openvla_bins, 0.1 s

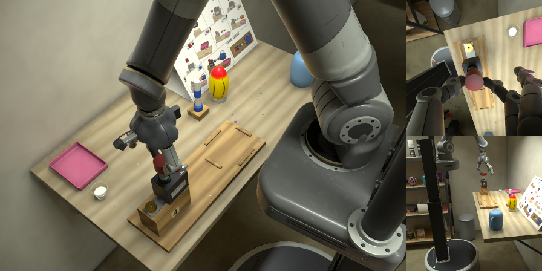R -102 61 1004, 3 64 77, -59 -61 53, 34, tips 0 -30 176, 30 94 176, 0 28 178, -30 94 176. Base. Camera 1056, -3 -64 -77

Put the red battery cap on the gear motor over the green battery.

128 130 129 128 128 127 33 128 128 128 128 128 128 128 128 128 128 128 128 128 128 128
